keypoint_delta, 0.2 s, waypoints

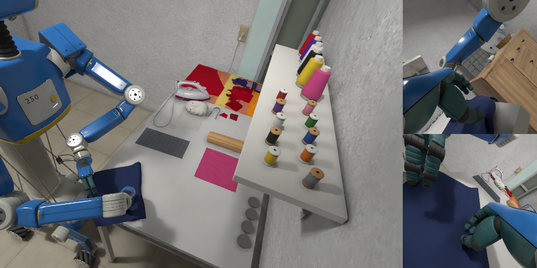R -165 902 481, 0 100 0, 20 0 98, 14, tips 16 33 124, 21 61 125, 4 62 125. L -311 863 505, 35 81 -48, -45 59 67, 51, tips 15 -13 124, 21 -79 125, 4 -80 125. Base. Camera 917, 11 68 73, 99 -16 0

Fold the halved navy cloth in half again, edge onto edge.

R500502499499500497501500505t500498500i500501500m500500499 L518487504480508524475530517t500500500i500500500m500499500 B500500500
